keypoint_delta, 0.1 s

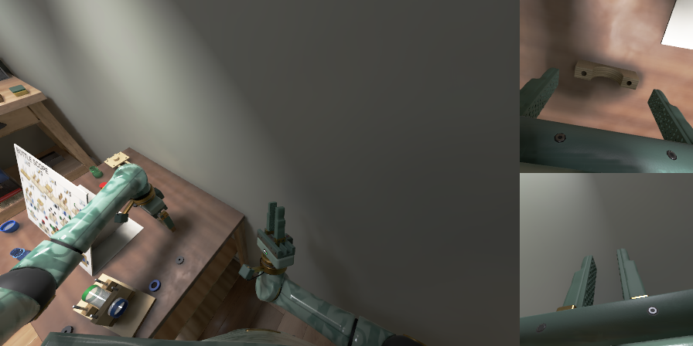R 39 408 252, 3 -80 60, 42 -53 -73, 26. L -352 615 350, 0 100 1, -83 0 55, 104. Base. Head 3 48. Camera 1445, 0 74 67, 100 0 0

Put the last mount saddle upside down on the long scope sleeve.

R500500500 L500503500500501501500501501
